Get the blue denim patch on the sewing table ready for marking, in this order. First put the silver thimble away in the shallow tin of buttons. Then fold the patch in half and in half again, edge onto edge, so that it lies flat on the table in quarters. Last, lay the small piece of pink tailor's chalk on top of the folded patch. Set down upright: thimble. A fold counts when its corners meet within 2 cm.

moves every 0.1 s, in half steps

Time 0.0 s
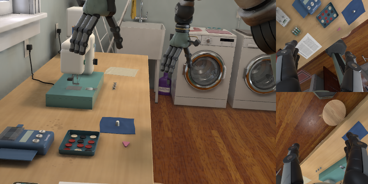C518 R550582593500600500428500430126t500425645i523574647m500574647r477574647e622491588 L477547487500600500572500570126t500576645i523426647m500426647r477426647e520462425

R504498499 L504498499
L504498506t500496500i500504500m500504500r500504500
L506498515t500493500i500507500m500507500r500507500
L507498517t500490500i500510500m500510500r500510500
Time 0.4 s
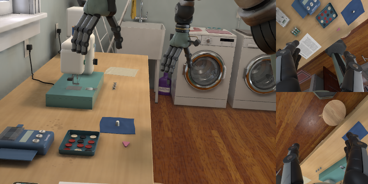C518 R550582593500600500428500430126t500425645i523574647m500574647r477574647e622491588 L477547488500600500572500570124t500572645i523430647m500430647r477430647e520462426

Lt500489500i500510500m500510500r500510500
Lt500491500i500510500m500510500r500510500
R503498499 Lt500493500i500510500m500510500r500510500
Lt500494500i500511500m500511500r500511500
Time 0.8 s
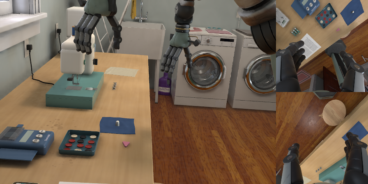C518 R550582593500600500428500430126t500425645i523574647m500574647r477574647e622491588 L477547489500600500572500570097t500560646i523445647m500445647r477445647e520462427

Lt500494500i500511500m500511500r500511500
L504496499t500493500i500511500m500511500r500511500
Lt500492499i500511500m500511500r500511500
L504496499t500491499i500511500m500511500r500511500
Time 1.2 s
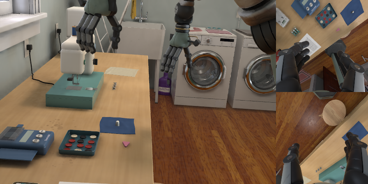C518 R550582593500600500428500430126t500425645i523574647m500574647r477574647e622491588 L478547489500600500572500570079t500554646i523457647m500457647r477457647e520462427

L504496499t500491500i500512500m500512500r500512500
Lt500490500i500512500m500512500r500512500
Lt500490500i500512500m500512500r500512500
Lt500490500i500506500m500506500r500506500
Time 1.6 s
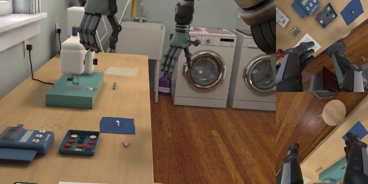C518 R550582593500600500428500430126t500425645i523574647m500574647r477574647e622491588 L478547489500600500572500570052t500542645i523472647m500472647r477472647e520462427

L503498497500498500500t500490500i500505500m500505500r500505500
L498496493502496501500t500489500i500504500m500504500r500504500
L492494487504492501500t500488500
L488494481506486500500t500497499i500503499m500503499r500503499
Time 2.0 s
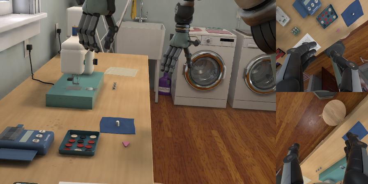C518 R550582593500600500428500430126t500425645i523574647m500574647r477574647e622491588 L476546487500600502568499573036t500530645i523476647m500476647r477476647e520462425

L483492475508482501500t500491497i500506498m500506498r500506498
L479492469511478499500t500497500i500501500m500501500r500501500e502506471
L477494462511476499500t500498500e505506468
L474494457513472498500t500493499i500502500m500502500r500502500e502514458
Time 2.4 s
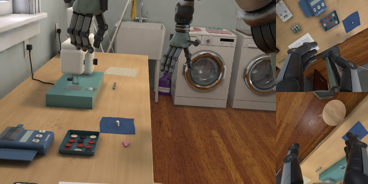C518 R550582593500600500428500430126t500425645i523574647m500574647r477574647e622491588 L470545480499600510554492584030t500526644i523478646m500478646r477478646e521464417

L471498454516468497500t500499500i500498500m500498500r500498500e499522453
L471502450516464495500t500499500i500498500m500498500r500498500e501528449
L470508447517460493500t500501501e502534446
L471514448520458492500e501540443
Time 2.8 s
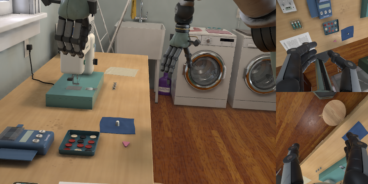C518 R550582593500600500428500430126t500425645i523574647m500574647r477574647e622492588 L463547469499597523528478593030t500524644i523477646m500477646r477477646e521470404

L475524449523458489500e499548441
L478532452524458485500e501554443
L480540459525456483500e499562447
L483548471524456481500e495574452
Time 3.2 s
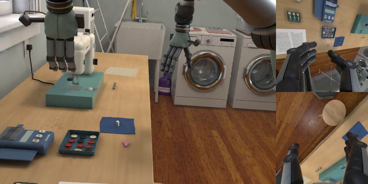C518 R550582593500600500428500430126t500425645i523574647m500574647r477574647e622491588 L458554461500592538498462592030t500525645i523477646m500477646r477477646e522483390

L489558483525458477500e493582459
L495566496527460471500e492584468
L500570513528462469500e488592479
L505576529527464465500
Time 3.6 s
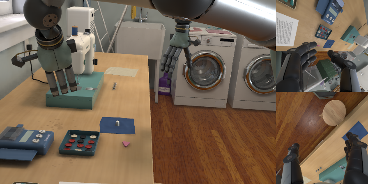C518 R550582593500600500428500430126t500425645i523574647m500574647r477574647e622491588 L456570462505581559457448574030t500525645i523477646m500477646r477477646e521502382

L510576544524466462500e482598502
L518576557519468458500e480596514
L526570572517474457500e476594528
L533568588514478454500e474594544
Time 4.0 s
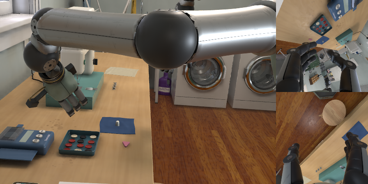C518 R550582593500600500428500430126t500425645i523574647m500574647r477574647e622491588 L460587476515568572427459554030t500525645i523477646m500477646r477477646e516522385

L536554605511482455500e469588559
L544546619507488454500e466574575
L551538634505492455500e463564589
L556522640501496460500e465550596
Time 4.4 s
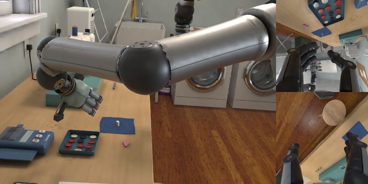C518 R550582593500600500428500430126t500425645i523574647m500574647r477574647e622491588 L470597504530556577412485546030t500525645i523477646m500477646r477477646e509538400

L564514645496500463500e467538607
L570500647491502465500e469522614
L573492639487504470500e472506617
L580492637482506473500e478494626
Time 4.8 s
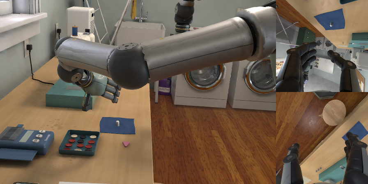C518 R550582593500600500428500430126t500425645i523574647m500574647r477574647e623491588 L485597535546552572413512548030t500525645i523477646m500477646r477477646e503544423

L583494628474506476500e484482632
L579500608468506483500e494470627
L577502594464504488500e501462627
L566502578463502496500e510456618
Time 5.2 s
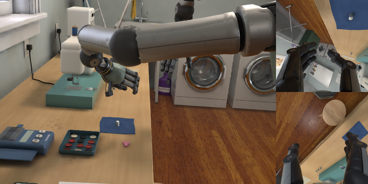C518 R550582593500600500428500430126t500425645i523574647m500574647r477574647e623491588 L502598558556562556418534545030t500525645i523477646m500477646r477477646e501538450

L558498566463500502500e516450613
L547494559464498507500e526446608
L539494554464496513500e533440607
L531494546468494519500e535442595
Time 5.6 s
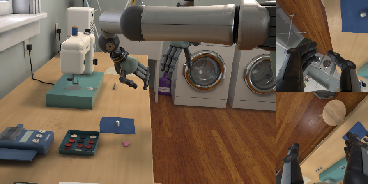C518 R550582593500600500428500430126t500425645i523574647m500574647r477574647e622491588 L511598571550578538414539534030t500525645i523477646m500477646r477477646e505526473

L520492539471494524500e544446587
L506492525473492524500e543448578
L492492510474492527500e545452566
L478490497476492526500e542454555
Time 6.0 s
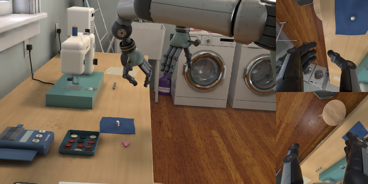C518 R550582593500600500428500430126t500425645i523574647m500574647r477574647e623491588 L511597575533592523407528522030t500525645i523477646m500477646r477477646e513515488

L467486484477490524500e541462548
L462482476478488522500e533470539
L461480472480488521500e528470529
L459476471483488519500
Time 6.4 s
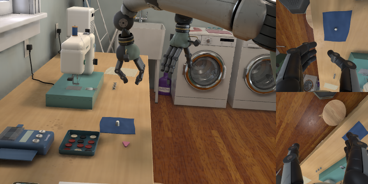C518 R550582593500600500428500430126t500425645i523574647m500574647r477574647e623491588 L501593570516598510402515510030t500525645i523477646m500477646r477477646e519506494

L464474475485490518500
L470476477488490515500
L473476480491492514500
L479478482492492512500
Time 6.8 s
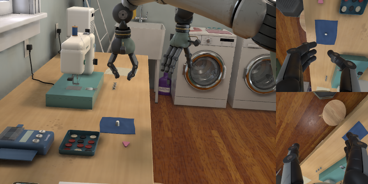C518 R550582593500600500428500430126t500425645i523574647m500574647r477574647e623491588 L493588566504600503400504503030t500525645i523477646m500477646r477477646e523502497

L484480486493494508500e519492517
L489486490496496507500e516492514
L494490492
L500494494499498502500
